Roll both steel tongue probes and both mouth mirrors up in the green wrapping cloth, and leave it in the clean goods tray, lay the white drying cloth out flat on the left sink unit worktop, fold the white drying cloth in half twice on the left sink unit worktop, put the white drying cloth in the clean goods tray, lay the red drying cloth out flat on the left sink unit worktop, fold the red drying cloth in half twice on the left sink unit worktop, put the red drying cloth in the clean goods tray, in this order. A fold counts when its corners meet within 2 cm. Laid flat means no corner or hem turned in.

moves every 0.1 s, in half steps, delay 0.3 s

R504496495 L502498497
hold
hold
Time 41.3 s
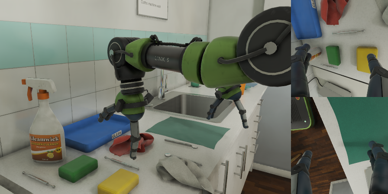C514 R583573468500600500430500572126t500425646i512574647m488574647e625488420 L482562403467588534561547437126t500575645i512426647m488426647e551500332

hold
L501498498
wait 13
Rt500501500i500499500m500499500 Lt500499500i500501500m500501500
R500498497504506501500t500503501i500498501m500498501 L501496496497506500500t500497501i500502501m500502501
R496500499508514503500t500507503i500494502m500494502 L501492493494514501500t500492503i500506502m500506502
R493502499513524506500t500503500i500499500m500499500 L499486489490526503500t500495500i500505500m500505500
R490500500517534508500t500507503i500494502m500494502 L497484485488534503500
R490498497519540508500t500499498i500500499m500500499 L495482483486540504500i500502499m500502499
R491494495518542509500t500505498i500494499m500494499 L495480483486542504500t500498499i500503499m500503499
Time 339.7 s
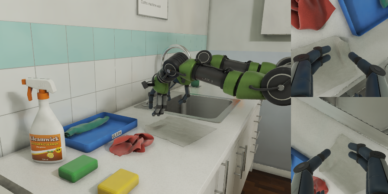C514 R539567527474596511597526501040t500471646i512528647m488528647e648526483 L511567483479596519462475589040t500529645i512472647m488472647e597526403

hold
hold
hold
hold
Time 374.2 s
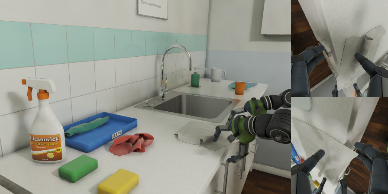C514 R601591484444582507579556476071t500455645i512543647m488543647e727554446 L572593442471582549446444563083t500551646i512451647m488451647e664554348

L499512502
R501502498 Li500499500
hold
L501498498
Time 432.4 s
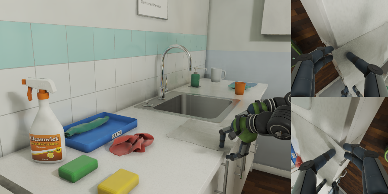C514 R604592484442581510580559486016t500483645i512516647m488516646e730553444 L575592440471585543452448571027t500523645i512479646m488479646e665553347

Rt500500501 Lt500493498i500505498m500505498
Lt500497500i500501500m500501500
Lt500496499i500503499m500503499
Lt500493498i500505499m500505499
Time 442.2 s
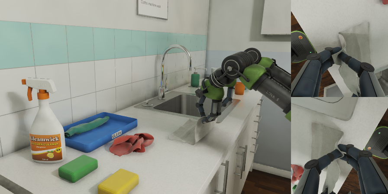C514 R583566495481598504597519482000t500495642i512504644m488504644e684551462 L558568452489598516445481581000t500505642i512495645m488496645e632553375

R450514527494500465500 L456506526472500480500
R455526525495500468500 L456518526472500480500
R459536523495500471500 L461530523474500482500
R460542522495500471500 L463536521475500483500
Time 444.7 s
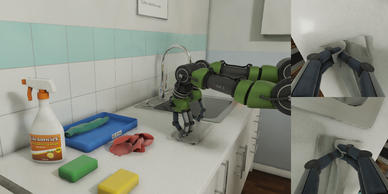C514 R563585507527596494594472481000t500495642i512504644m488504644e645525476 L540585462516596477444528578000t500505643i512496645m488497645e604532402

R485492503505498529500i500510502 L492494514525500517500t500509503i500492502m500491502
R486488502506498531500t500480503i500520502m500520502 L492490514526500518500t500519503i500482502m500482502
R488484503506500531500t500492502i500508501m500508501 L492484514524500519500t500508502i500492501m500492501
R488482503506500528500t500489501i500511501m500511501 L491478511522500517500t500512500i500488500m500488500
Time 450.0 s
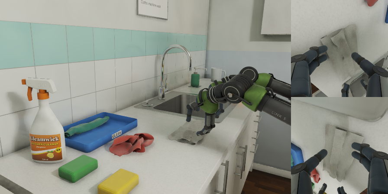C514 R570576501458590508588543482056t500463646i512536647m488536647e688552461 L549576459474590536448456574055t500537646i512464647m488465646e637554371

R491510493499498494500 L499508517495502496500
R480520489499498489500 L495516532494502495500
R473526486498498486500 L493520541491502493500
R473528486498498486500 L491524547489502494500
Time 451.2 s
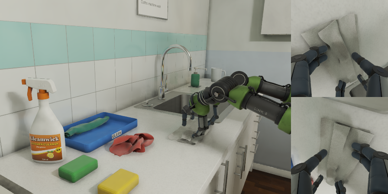C514 R564585498467594506593534483056t500463646i512536647m488536647e680550463 L547584470481594528447466578055t500537646i512464647m488465646e629551380

R511502493 L509504495
R512500491 L513500493
R513500493 L513500493
R511500493 L512500491m500499500
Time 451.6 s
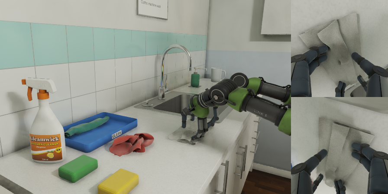C514 R565586498467594506593534483056t500463646i512536647m488535647e681550462 L547586469481594528447466578055t500537646i512465647m488465646e629551380

R509500495 L509500495i500498500
L507500495
Ri500501500
Rm500502500
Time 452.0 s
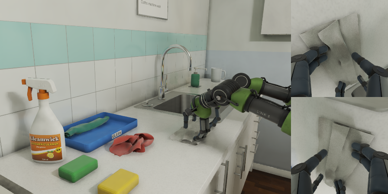C514 R566586497467594506593534483056t500463646i512535647m488535647e682551462 L549586468481594528447466578055t500537646i512465647m488465646e630552379

Lm500498500
Li500497500
Ri500502500 Lm500498501
R504498498 L504500498
R509498495 L509500495
R516500490 L515500491
R522500485 L521500486
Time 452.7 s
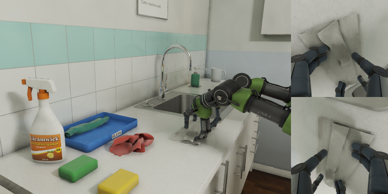C514 R567586497467594506593534483056t500463646i512536646m488536646e683551462 L550586468481594528447466578055t500537646i512464646m488464647e631552378

R526500483m500502501 L526500483
R530500481 L530500481m500497500
R530500481i500501501 L532500482
R530500481 L532500482
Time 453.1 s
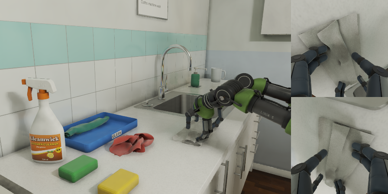C514 R570586495467594507593534483056t500463646i512536646m488536646e686552460 L552586466481594528447466578055t500537646i512464646m488465647e633552376

R530500481m500502500 L531500484i500499501
R530500481 L529500482
R532500479 L530500481
R532500479i500501500 L530500481
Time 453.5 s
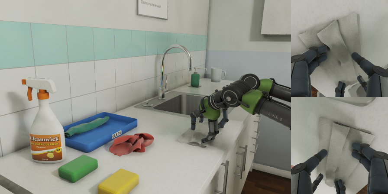C514 R574585492467594507593534483056t500463646i512536647m488536647e690553459 L557586463481594528447466578056t500537646i512463646m488464647e637554373

R532500479 L530502481
R530500481 L530502481
R530500481 L530502481
R530500481 L530502481i500498500
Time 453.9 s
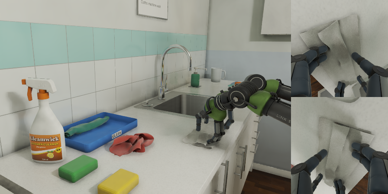C514 R579586489467594506593534483056t500463646i512536647m488536647e695554457 L561586460481594528447466578056t500537646i512464647m488464647e640555369

R529500482i500501499 L528502484
R524500486 L524502486
R517498491 L519498489
R509492495 L511492493m500498500
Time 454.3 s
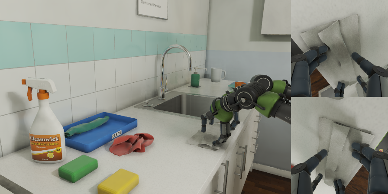C514 R584586486467594507593534483056t500463646i512536647m488536647e700555455 L566586457481594528447466578055t500537646i512465647m488464647e644555366

R509486495i500500501 L508486493
R514482496m500501500 L511482489m500499500
R526484493500500503500m500499500 L519482479502500501500i500501500m500501500
R539490490 L526488470503500502500
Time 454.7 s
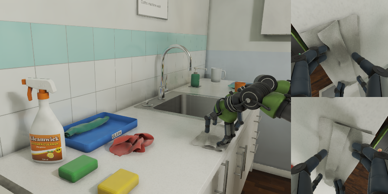C514 R586585484467594506593534483057t500463646i512537646m488537647e702555454 L568585456481594528447466578057t500537646i512463647m488463647e646555364

R547494486501500506500t500502500i500499500 L533494462505500504500t500499500m500501500
R550498486t500508499i500494499m500494499 L535500459t500494499i500505499m500504499
R549504490501500506500t500501500i500499500m500499500 L529504460505500504500t500497500i500504500m500503500
R540510498t500508498i500493499m500493499 L517512462t500496500m500503500
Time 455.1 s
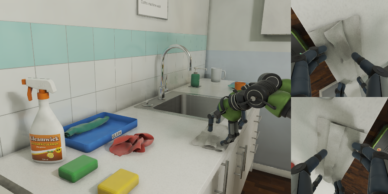C514 R591583483465594507592535483057t500463646i512536647m488537647e708556453 L571583452480593529448464577056t500537646i512464647m488463647e649556360

R532516505501500506500t500501500i500497500m500497500 L506518467505500504500t500491498i500507499m500508499
R527520511501500506500t500504500 L500520467t500499500i500501500m500501500
R524522511t500507499i500495499m500495499 L500520472505500504500t500495499i500504499m500504499
R519518508500500503500t500500501i500499500m500499500 L499516476t500503501i500500501m500500501
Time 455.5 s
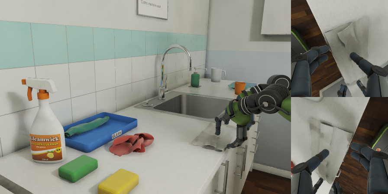C514 R597584482463592507591538483045t500469645i512531646m488531646e715555451 L575585446479592532448462577047t500531645i512468647m488467646e655555354

R516512505500500503500 L499512482
R509506502t500496501i500502501 L500506490
hold
hold
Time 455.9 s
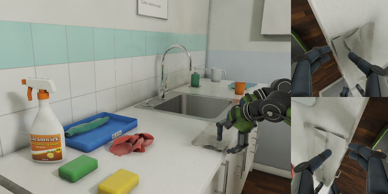C514 R601587484461592507590540483041t500471645i512529646m488529646e719555449 L574587442477591534449460576043t500530645i512470647m488469646e659555351

hold
hold
R501504498500500497500t500501500i500499500 L503504500498500499500i500501500
R501508496499500494500t500504499i500497499m500498500 L503508502495500496500t500497499i500504499m500503499
R498514496499500494500t500501500i500498500m500499501 L503514505494500495500t500498500i500502500m500502500
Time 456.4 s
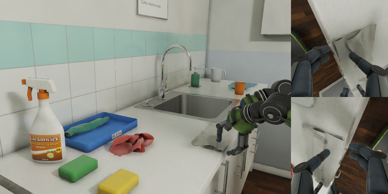C514 R601588484460591507590540484044t500469646i512530647m488530646e720555449 L574588441477591533449459576044t500531645i512470647m488469647e659555351

R497514495499500494500t500503499i500497499m500498500 L503514505491500495500t500497499i500503499m500503499
R498514496t500499500i500500501m500499500 L503514502t500501501i500499500m500499500
R500512497 L503512500t500500501i500499500m500501500
R504508498i500501500 L503510500
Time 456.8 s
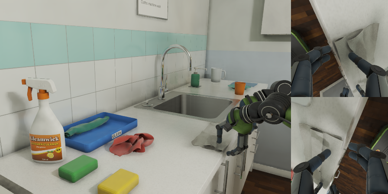C514 R601590483463593507591538483040t500471645i512528646m488529647e719555449 L574590442479593531448463577040t500529645i512472647m488471646e657555352

R504506498i500499499 L503506500502500501500t500498500i500502500m500503500
R505504497501500506500t500503500i500496499m500498500 L504504498505500504500t500496499i500503500m500502500
R505502497503500510500m500497500 L508504496509500505500t500496500m500503500
R508502493503500515500t500504500 L509504495512500507500t500496499i500502500
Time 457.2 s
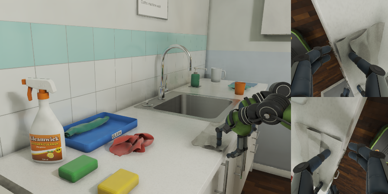C514 R601591483464593507591537483040t500471645i512528647m488528646e719555449 L574592442480593529448464578040t500529646i512472647m488472646e657555353

R508502493504500518500t500511497i500492498m500492498 L511504496514500508500t500490497i500507498m500507498
R507502491504500518500t500504500i500497500m500496500 L511502496514500511500t500497500i500501500m500501500
R506502492502500520500t500504500i500498500m500497500 L511502496517500511500t500494499i500505499m500505499
R506502492504500521500t500509498i500493499m500493499 L510502497517500511500t500500501i500501501m500500501
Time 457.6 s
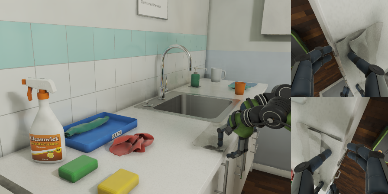C514 R601592482457590508589543484033t500475645i512524646m488525646e722555448 L575592442476591535449458575032t500525645i512476646m488476646e660554350

R506500492504500524500t500503501i500497501m500497501 L510502497518500512500t500497501i500503501m500507501
R506500492505500527500t500503501i500497501m500497501 L510500497520500513500t500497501i500503501m500503501
R508500493505500527500t500501502i500498501m500498501 L508500496520500516500i500504500m500504500
R505500497502500520500t500501500i500499500m500499500 L505498497516498512500t500495500i500505500m500504500
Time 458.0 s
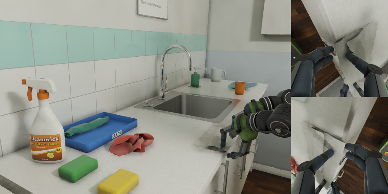C514 R602592481447584510583554485019t500482644i512518645m488518645e728554446 L577592442471585543452448571026t500522645i512479646m488479646e664553346

Rt500508497i500493498m500493498 Lt500497499i500502499m500502499
Rt500503499i500499500m500498500 Lt500490497i500507498m500508498
Rt500508497i500495498m500494498 Lt500497499i500502499m500501499
Rt500498502i500501501m500501501 Lt500492497i500506498m500505498
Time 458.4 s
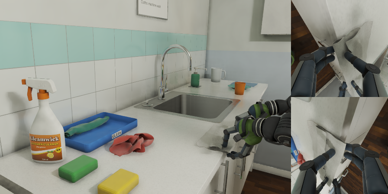C514 R602592481438578511576563486016t500483645i512516646m488517646e732553445 L577592442465579551456439566017t500518645i512483647m488484646e667552343

Rt500501500i500498500m500498500 Lt500501501i500499501m500499501
Rt500496501i500503501m500502501 Lt500496499i500502500m500502500
Rt500502500i500499500m500498500 Lt500493498i500505499m500505499
Rt500504499i500497499m500497499
Lt500494498
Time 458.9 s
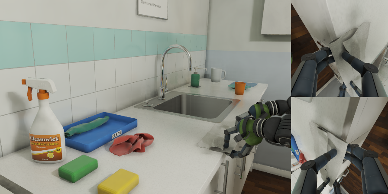C514 R602592481437577511576564486011t500485644i512514646m488513646e732553445 L577592442465579551456438565009t500514644i512487646m488487645e667552343

Lt500498500i500501500m500501500
Rt500502499i500500501 Lt500500501i500499500m500499501
Rt500501500i500501501m500500501 Li500499501
R501500498501500498500 Lm500498501
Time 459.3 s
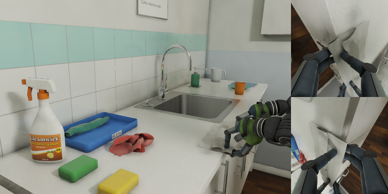C514 R602591481437577511576564486007t500487644i512511645m488511645e732553445 L577591442465578551456438565002t500510643i512491645m488491644e667552343

R500496497498500486500t500504499i500498499m500498500 L502498501492502494500m500499501
R498490499495500473500t500508497i500495498m500495498 L500490503483502486500t500499500i500501500m500500501
R496484502493500464500 L499486504472502480500t500495498i500504499m500503499
R495480503494502462500t500506498i500496499m500496498 L496480505471500479500t500494497i500505498m500505498
R496478502497502472500i500497499m500497499 L498480503478498485500t500494498m500505498
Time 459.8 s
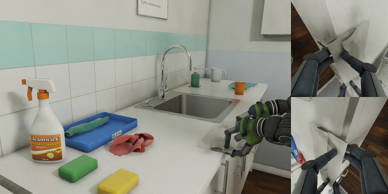C514 R602591480442581510579559486004t500489644i512511645m488510645e731553446 L578591442467581549455441568004t500511644i512490646m488490646e667553344

R497480500498502486500 L499480502i500503499
R500484500t500503499i500497499 L500484500t500500501i500501500m500501500
R501490498500500500500m500497499
Lt500499500m500502500
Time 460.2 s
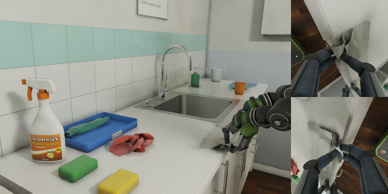C514 R601588481456589508588545484000t500493643i512508645m488508645e724554448 L577589443475589537450455574000t500506643i512493645m488493645e662554348

R501498498 Li500502500
Lt500497499
Lm500503499
Rt500503499 L501498498502500501500i500503499
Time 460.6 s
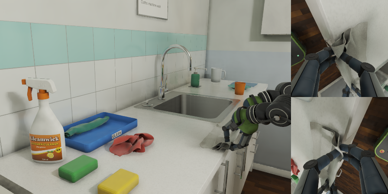C514 R601587480456589508588545484000t500493643i512508644m488507645e723554448 L577587442475589537450455574000t500507643i512493645m488493645e661554348

Lt500496499
R503498500 Lm500503499
Li500503499m500504499
R499494502t500504499 L500496500i500504499
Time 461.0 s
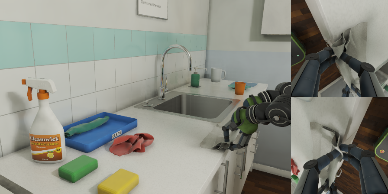C514 R601587480456589508588545484000t500493643i512508644m488508645e724554448 L577588442475589537450455574000t500507643i512493645m488493645e661554348

R493486505500498497500 L493486505498500499500t500495498
R485472509499498494500i500497499 L484474510495502496500i500505498m500505498
R476458514499496492500m500496499 L475460516491504495500
R470448519499496489500i500496499 L468450521489504494500t500494497
R464442523497496488500 L463444524489504494500m500506498
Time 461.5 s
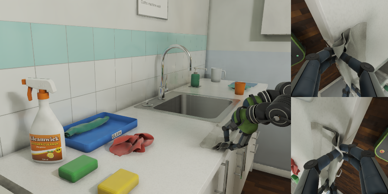C514 R601586481457590508588544485000t500493643i512508645m488508645e722555449 L577586443475589537450455574000t500507644i512493646m488493646e660554350

R460440525498496486500 L459440526489504491500
R458438528498498486500t500504498m500495498 L456436529489502491500
R455436528498498486500i500496499 L454434530488502493500m500505498
R454434530498500486500 L454434530488500493500
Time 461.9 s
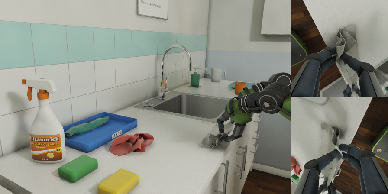C514 R596578484462592506591539486000t500493643i512508645m488507645e710556452 L571579446479592533450461578000t500506644i512493646m488493646e651556358

R451434530498500486500 L452434531488500493500
R450436532498500486500 L451436533488500493500
R444444535497500488500t500505498 L446442536488500493500
R439454538499502489500 L439452538489498494500
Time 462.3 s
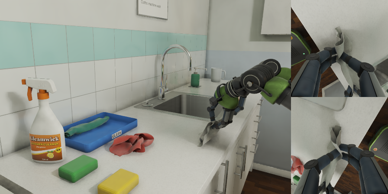C514 R588568489469595505594531486000t500493643i512507645m488507645e695554458 L564569451483595526450469580000t500506644i512493645m488494646e639554370

R432468544499502492500 L431464542492498494500
R424478547499504492500 L424478547494496495500
R422488550499504494500 L419488551495496496500
R418492552499504494500 L418492552497496498500
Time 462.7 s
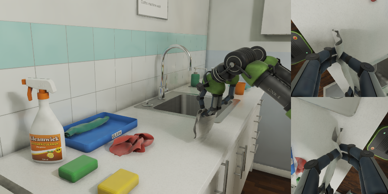C514 R579560495476597503596524486000t500493643i512507645m488507645e679549464 L555560457487597520448476582000t500506644i512493645m488494646e626550381

R417494554501504496500 L418492552496496499500
R417492554501504496500 L418492552496496499500
R425492550501504496500 L423494549496496499500
R437494542500504497500 L435494540497496498500
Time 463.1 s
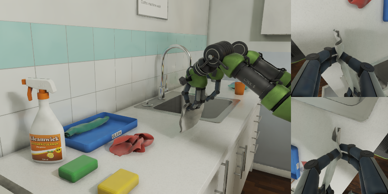C514 R566559503481598503597520484000t500493643i512507645m488507645e665542470 L541559466489598517446480582000t500506644i512493645m488494646e614543391

R455496528 L454494530
R475496516500502500500
L491496505
hold
